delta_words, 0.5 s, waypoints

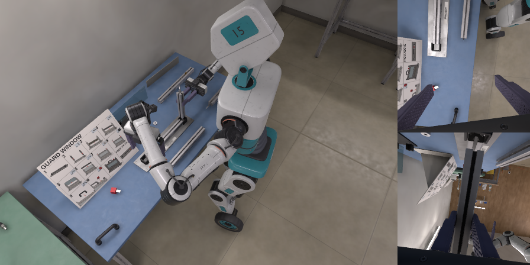R -110 1171 1023, -58 0 -81, 81 0 -58, 30. L -224 1014 614, 0 100 1, 93 0 -38, 128. Base. Camera 2116, -1 82 57, 100 1 0

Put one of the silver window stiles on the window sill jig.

R down 13 near 2 tipaway 0 close 30 L right 0 B500500500
